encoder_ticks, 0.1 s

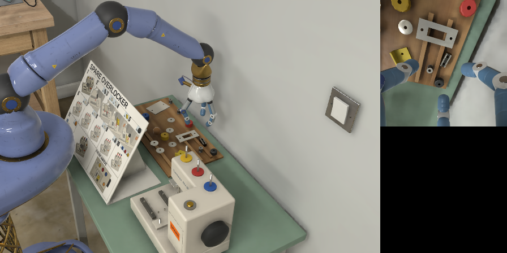R joints 16 55 -2 71 2 52 8, 624 -175 121, 4 -1 -100, 89 -45 4, 61, tips 0 -46 147, 30 18 147, -30 17 147. Torso joints 572. Base. Camera -289 -1026 1037, 57 56 -61, 72 -69 4
2229,2678,2021,2854,2076,2635,2138,61,0,-46,147,30,18,147,-30,17,147,572,0,0,2048

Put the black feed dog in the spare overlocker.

2244,2748,2031,2810,2071,2597,2101,41,0,-33,146,23,13,147,-23,13,147,572,0,0,2048
